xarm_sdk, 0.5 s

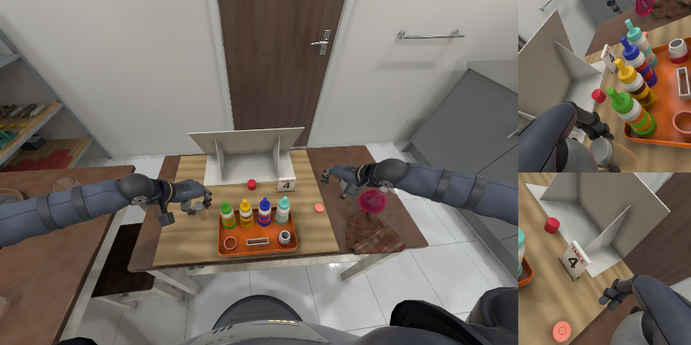R 480 -301 152, 0 0 -100, 92 39 0, 59, tips 15 10 124, 24 84 125, 7 84 125, -10 40 66, -21 39 60. L 448 160 150, 0 0 -100, -60 80 0, 28, tips 14 -23 124, 23 -67 126, 6 -66 125, -10 -42 56, -22 -42 51. Base. Camera 126 -7 703, 63 -6 -77, -9 -100 0
right.set_servo_cartesian([479.7, -300.6, 151.8, 179.8, 0.0, 113.0])
right.set_gripper_position(522)
right.move_thumb(14.9, 9.8, 124.3)
right.move_index(24.1, 83.8, 125.5)
right.move_middle(6.7, 83.8, 125.0)
right.move_ring(-9.8, 40.4, 66.0)
right.move_little(-20.9, 39.4, 59.7)
left.set_servo_cartesian([448.4, 160.0, 149.9, -179.7, 0.1, -143.4])
left.set_gripper_position(252)
left.move_thumb(14.3, -23.0, 124.2)
left.move_index(23.4, -66.6, 125.6)
left.move_middle(5.8, -66.5, 124.8)
left.move_ring(-10.0, -41.9, 56.2)
left.move_little(-21.9, -42.0, 50.9)
base.move(0.0, 0.0, 0.0)

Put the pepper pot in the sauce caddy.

right.set_servo_cartesian([479.8, -300.6, 151.8, 179.8, 0.0, 113.0])
right.set_gripper_position(525)
right.move_thumb(15.0, 9.7, 124.3)
right.move_index(24.1, 83.5, 125.5)
right.move_middle(6.7, 83.3, 125.0)
right.move_little(-20.7, 39.4, 59.8)
left.set_servo_cartesian([371.9, 79.0, 162.9, -179.8, -0.4, -173.9])
left.set_gripper_position(122)
left.move_thumb(16.6, -45.3, 118.3)
left.move_index(21.7, -53.9, 121.7)
left.move_middle(5.4, -56.9, 121.0)
left.move_ring(-10.4, -41.5, 56.7)
left.move_little(-21.6, -42.2, 50.7)
base.move(-0.2, 0.0, 0.0)
